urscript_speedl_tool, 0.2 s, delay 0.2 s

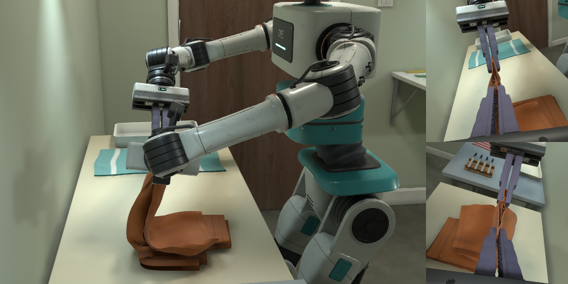R -117 386 1147, 4 66 -75, -97 -15 -19, 5. L -107 385 1056, -12 40 91, 99 13 7, 5. Base. Camera 1344, 0 30 95, 100 0 0

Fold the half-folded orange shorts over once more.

speedl(in_tool([-0.016, -0.078, 0.021, -0.10, 0.00, -0.27]), a=5) # right
rq_move(251) # right
speedl(in_tool([-0.025, 0.077, 0.015, -0.01, 0.02, 0.23]), a=5) # left
rq_move(255) # left
set_base([0.000, 0.000, 0.00])
